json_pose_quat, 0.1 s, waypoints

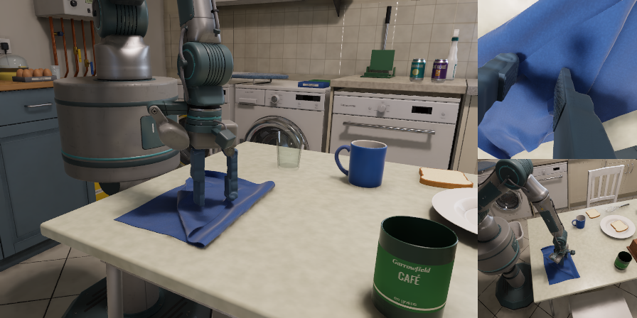R 465 -224 26, -2 -3 -100, -64 -76 4, 46. Camera 852 -750 294, -49 83 -28, 86 51 1
{"arm": {"position": [0.465, -0.224, 0.026], "rotation": [0.018, 0.939, -0.342, -0.004], "gripper": 0.046}}

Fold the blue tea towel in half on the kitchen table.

{"arm": {"position": [0.464, -0.225, 0.016], "rotation": [0.013, 0.939, -0.343, -0.003]}}
